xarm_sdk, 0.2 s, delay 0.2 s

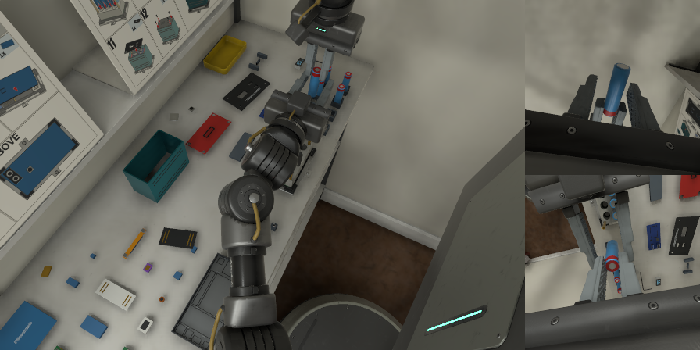R 433 -287 1101, 0 -1 -100, 99 12 0, 17. L 430 -288 1070, 13 -99 0, 99 13 0, 40. Base. Camera 239 205 1585, 27 -43 -86, -83 -56 2
right.set_servo_cartesian([433.2, -286.6, 1100.6, -180.0, 0.4, 96.8])
right.set_gripper_position(132)
left.set_servo_cartesian([430.2, -288.3, 1069.9, 171.2, 89.8, 88.4])
left.set_gripper_position(309)
base.move(0.0, 0.0, 0.0)

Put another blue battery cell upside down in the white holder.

right.set_servo_cartesian([432.8, -285.0, 1100.4, -180.0, 0.2, 96.8])
right.set_gripper_position(70)
left.set_servo_cartesian([432.4, -288.8, 1070.3, 174.8, 89.8, 92.0])
left.set_gripper_position(217)
base.move(-0.1, 0.0, 0.0)
